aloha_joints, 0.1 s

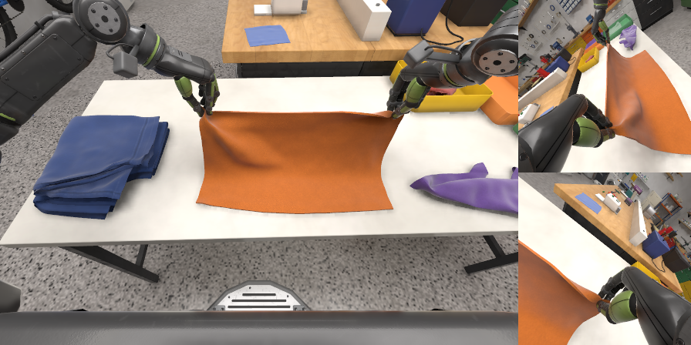R joints 124 68 -117 114 76 -64 50, 489 -310 179, -1 0 -100, 100 -1 -1, 2, tips 17 40 123, 21 58 126, 4 56 125, -13 52 121, -28 54 109. L joints 80 45 -63 97 99 -72 -21, 496 121 181, 2 -5 -100, -34 94 -5, 0, tips 18 -37 126, 22 -53 126, 5 -50 125, -13 -47 122, -28 -49 109. Torso joints 349. Base. Head 0 55. Camera 94 -1 506, 57 0 -82, 0 -100 0
[1.393, 0.784, -1.107, 1.691, 1.722, -1.263, -0.363, 0.00, 0.018, -0.037, 0.126, 0.022, -0.053, 0.126, 0.005, -0.050, 0.125, -0.013, -0.047, 0.122, -0.028, -0.049, 0.109, 2.159, 1.193, -2.038, 1.991, 1.320, -1.118, 0.864, 0.02, 0.017, 0.040, 0.123, 0.021, 0.058, 0.126, 0.004, 0.056, 0.125, -0.013, 0.052, 0.121, -0.028, 0.054, 0.109, 0.349, 0.000, 0.000, 0.000, -0.001, 0.961]

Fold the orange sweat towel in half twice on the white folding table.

[1.367, 0.747, -1.120, 1.611, 1.701, -1.241, -0.420, 0.00, 0.016, -0.058, 0.119, 0.020, -0.041, 0.122, 0.005, -0.047, 0.124, -0.013, -0.046, 0.121, -0.027, -0.049, 0.109, 2.114, 1.149, -2.071, 1.931, 1.290, -1.044, 0.874, 0.00, 0.017, 0.054, 0.118, 0.020, 0.049, 0.122, 0.005, 0.053, 0.124, -0.013, 0.052, 0.121, -0.027, 0.054, 0.109, 0.350, 0.000, 0.000, 0.000, -0.002, 0.961]
